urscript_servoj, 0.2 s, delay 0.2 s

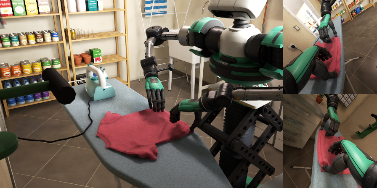R joints 91 72 -99 128 98 -29 -26, 404 -86 906, 10 25 -96, 33 90 27, 52, tips 14 13 124, 21 80 125, 4 80 125, -13 81 122, -28 83 109. L joints 90 71 -99 128 98 -30 -24, 397 80 907, 8 -25 -97, -33 91 -26, 52, tips 15 -13 124, 21 -80 125, 4 -81 125, -12 -81 122, -28 -83 109. Torso joints 237. Base. Camera 963 750 1388, -45 -80 -38, -87 50 -2
servoj([1.5818, 1.2494, -1.7301, 2.2285, 1.7187, -0.4978, -0.4461]) # right
rq_move(117) # right
set_thumb([0.014, 0.013, 0.124]) # right
set_index([0.021, 0.080, 0.125]) # right
set_middle([0.004, 0.080, 0.125]) # right
set_ring([-0.013, 0.081, 0.122]) # right
set_little([-0.028, 0.083, 0.109]) # right
servoj([1.5782, 1.2363, -1.7225, 2.2376, 1.7093, -0.5163, -0.4155]) # left
rq_move(117) # left
set_thumb([0.015, -0.013, 0.124]) # left
set_index([0.021, -0.080, 0.125]) # left
set_middle([0.004, -0.081, 0.125]) # left
set_ring([-0.012, -0.081, 0.122]) # left
set_little([-0.028, -0.083, 0.109]) # left
set_torso([0.237])
set_base([0.000, 0.000, 0.0000])

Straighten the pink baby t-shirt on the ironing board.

servoj([1.5741, 1.2481, -1.7339, 2.2264, 1.7135, -0.4908, -0.4495]) # right
set_thumb([0.015, 0.014, 0.124]) # right
set_ring([-0.013, 0.082, 0.122]) # right
servoj([1.5732, 1.2350, -1.7237, 2.2340, 1.7093, -0.5130, -0.4208]) # left
set_ring([-0.013, -0.081, 0.122]) # left
